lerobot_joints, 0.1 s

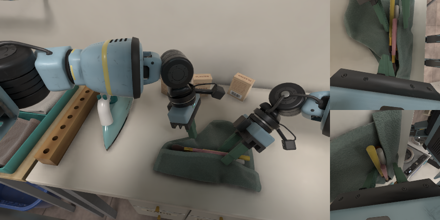R joints 122 43 -113 98 -41 63 -46, 430 -125 857, -43 57 -70, -85 0 53, 44. L joints 118 17 -95 92 104 -70 -33, 470 -30 882, -16 -31 -94, -96 27 8, 0. Torso joints 382. Base. Head 9 49. Camera 201 12 1281, 65 10 -75, 15 -99 0
{"right_j1.pos": 121.7, "right_j2.pos": 43.2, "right_j3.pos": -112.9, "right_j4.pos": 98.4, "right_j5.pos": -41.3, "right_j6.pos": 63.1, "right_j7.pos": -46.3, "right_grip.pos": 40, "left_j1.pos": 118.0, "left_j2.pos": 17.5, "left_j3.pos": -95.0, "left_j4.pos": 92.3, "left_j5.pos": 103.8, "left_j6.pos": -69.8, "left_j7.pos": -33.4, "left_grip.pos": 0, "t1.pos": 381.7, "forward.pos": 0.0, "left.pos": 0.0, "turn_left.pos": 0.0, "pan.pos": 8.7, "tilt.pos": 48.6}

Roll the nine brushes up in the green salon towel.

{"right_j1.pos": 122.4, "right_j2.pos": 43.5, "right_j3.pos": -112.7, "right_j4.pos": 98.8, "right_j5.pos": -41.3, "right_j6.pos": 63.3, "right_j7.pos": -45.9, "right_grip.pos": 40, "left_j1.pos": 120.7, "left_j2.pos": 16.7, "left_j3.pos": -97.0, "left_j4.pos": 93.2, "left_j5.pos": 102.1, "left_j6.pos": -69.5, "left_j7.pos": -37.2, "left_grip.pos": 0, "t1.pos": 377.8, "forward.pos": 0.0, "left.pos": 0.1, "turn_left.pos": 0.0, "pan.pos": 8.9, "tilt.pos": 48.6}
